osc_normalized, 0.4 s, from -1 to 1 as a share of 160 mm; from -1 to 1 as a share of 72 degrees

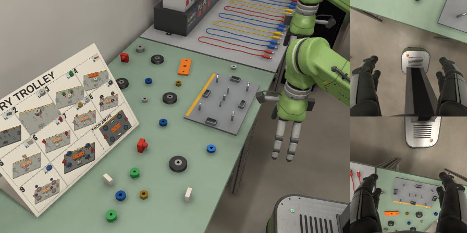R 339 -186 202, 0 0 -100, 0 100 0, 126, tips 18 -74 147, 18 74 147, -18 74 147, -18 -74 147. L 367 118 138, 0 0 -100, 0 -100 0, 126, tips 18 74 147, 18 -74 147, -18 -74 147, -18 74 147. Base. Camera 530 766 785, 14 -71 -69, -98 -20 0

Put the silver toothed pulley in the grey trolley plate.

[0.000, 0.002, 0.000, 0.001, -0.002, 0.000, -1.00, 0.000, 0.000, 0.000, 0.000, 0.000, 0.000, 0.000, 0.000, 0.000, 0.000, 0.000, 0.000, 0.000, 0.004, 0.003, 0.001, -0.002, 0.000, -1.00, 0.000, 0.000, 0.000, 0.000, 0.000, 0.000, 0.000, 0.000, 0.000, 0.000, 0.000, 0.000, 0.311, 0.071, -0.024]
